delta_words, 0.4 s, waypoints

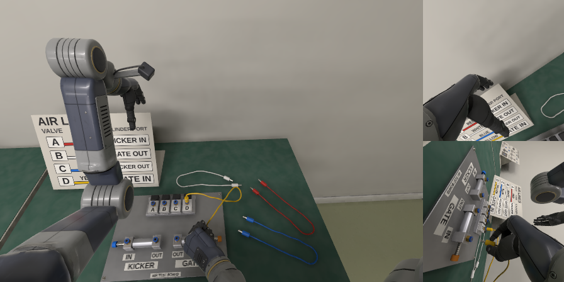R -19 582 179, 18 65 74, -94 -11 32, 2, tips 16 34 125, 16 59 126, 7 44 68, -10 42 60, -21 41 54. L -218 352 438, 0 100 0, 5 0 -100, 96, tips 15 12 123, 21 -106 124, 4 -106 125, -13 -107 122, -28 -104 102. Base. Camera 696, 0 74 68, 100 0 0

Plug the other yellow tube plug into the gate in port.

R left 5 down 15 near 6 tipaway 1 ccw 4 tipright 5 close 2t500505499i501496499m500500500r500500500l500500500 L right 0 tipaway 0 B500500500
